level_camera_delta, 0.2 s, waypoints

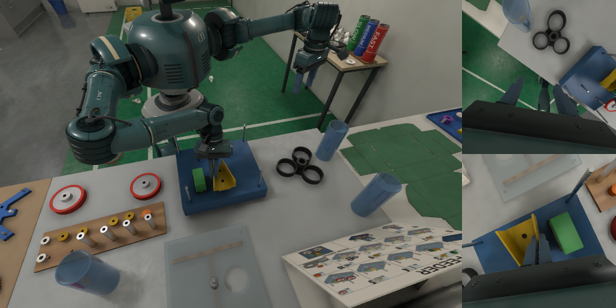R -52 579 407, 1 92 -39, -100 0 -4, 3. L 252 387 644, 0 100 0, -77 0 -64, 60. Base. Camera 693, 1 76 65, 100 -1 0

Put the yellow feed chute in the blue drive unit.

R500504500500500500497 L500500500501500499500 B499500500
